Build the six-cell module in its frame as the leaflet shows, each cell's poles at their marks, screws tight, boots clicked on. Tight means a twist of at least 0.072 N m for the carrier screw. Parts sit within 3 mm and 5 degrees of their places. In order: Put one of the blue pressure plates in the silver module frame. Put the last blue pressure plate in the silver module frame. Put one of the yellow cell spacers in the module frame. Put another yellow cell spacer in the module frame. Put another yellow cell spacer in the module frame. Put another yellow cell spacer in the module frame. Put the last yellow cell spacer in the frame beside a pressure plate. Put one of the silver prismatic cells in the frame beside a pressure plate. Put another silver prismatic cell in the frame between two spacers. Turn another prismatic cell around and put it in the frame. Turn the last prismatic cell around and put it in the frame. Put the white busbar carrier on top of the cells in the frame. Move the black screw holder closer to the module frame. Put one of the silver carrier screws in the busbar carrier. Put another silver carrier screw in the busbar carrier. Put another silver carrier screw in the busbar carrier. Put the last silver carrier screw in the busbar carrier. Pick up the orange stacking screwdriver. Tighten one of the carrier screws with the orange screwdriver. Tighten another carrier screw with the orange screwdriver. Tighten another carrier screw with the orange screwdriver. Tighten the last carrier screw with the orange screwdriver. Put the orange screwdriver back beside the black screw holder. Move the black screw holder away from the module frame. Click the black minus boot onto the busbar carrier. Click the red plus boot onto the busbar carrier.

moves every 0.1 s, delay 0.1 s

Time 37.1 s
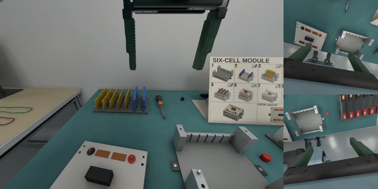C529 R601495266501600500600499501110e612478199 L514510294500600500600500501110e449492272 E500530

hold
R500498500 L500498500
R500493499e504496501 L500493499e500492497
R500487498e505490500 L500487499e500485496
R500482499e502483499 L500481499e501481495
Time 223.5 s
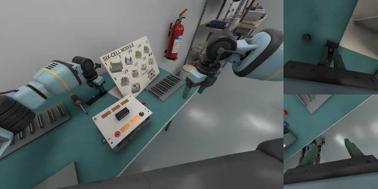C547 R561582326500600500593500536080e627535287 L436612365509598518590500456017e406558282 E491547

L500500500500500500483
hold
hold
hold
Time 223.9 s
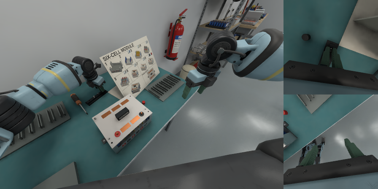C547 R561582326500600500593500536080e627535287 L436611365509598518590500456008e406558282 E491547

hold
L500496500e498493500
L500492500e498492501
L500489501
L500491500
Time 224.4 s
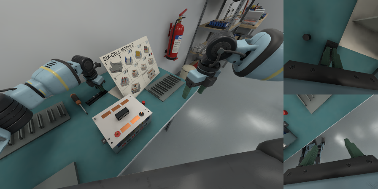C547 R561582326500600500593500536080e627535286 L436610365509598518590500456008e405556282 E491547

hold
L499498500
hold
hold
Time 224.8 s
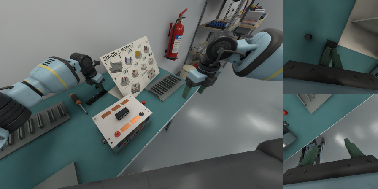C547 R561582326500600500593500536080e627535286 L436607365509598518590500456008e405555282 E491547

L501497495500497500500
L501492489500494500500
L502484480500489500500
L503476470499484500500
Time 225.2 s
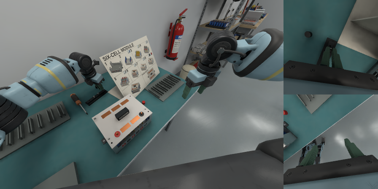C547 R561582326500600500593500536080e627535286 L436605363508598518592500460008e403554281 E491547

L504470461499480500500
L505466457499476500500
L507467457499476500500e481485487
L510470462499477500500
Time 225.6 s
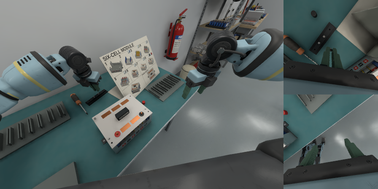C547 R561582326500600500593500536080e627535287 L437593347502598520599500490008e392551274 E491547

L519478472499478500500
L531486483499479500500
L544494493499479500500
L552499501500479500500
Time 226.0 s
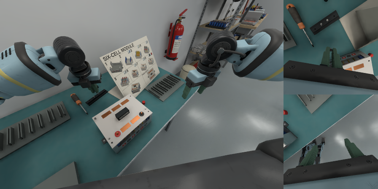C547 R561582326500600500593500536080e627536287 L446583334495598519597500523008e392546274 E491547

L556503504500479500500e547497527
L558503505500480500500e551494524
L554502505501481500500e549487519
L547502504502483500500e544488514
